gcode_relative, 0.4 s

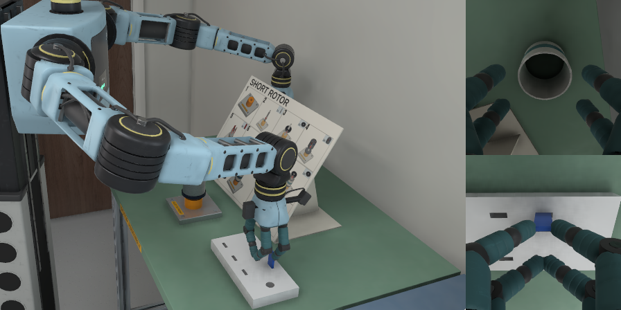R 468 -281 62, 0 0 -100, 34 -94 0, 11, tips 19 -14 130, 19 14 131, -19 6 128, -19 -6 128. L 592 362 80, 0 0 -100, 100 2 0, 66, tips 19 42 131, 19 -41 131, -19 -41 131, -19 41 131. Base. Camera 307 -1137 677, 9 90 -42, 100 -8 5

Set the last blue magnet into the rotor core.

T1 G91 G1 X-0.1 Y-0.8 Z29.6 A0.0 B0.0 C0.0 S0.0
T2 G91 G1 X0.0 Y0.0 Z0.0 A0.0 B0.0 C0.0 S66.3
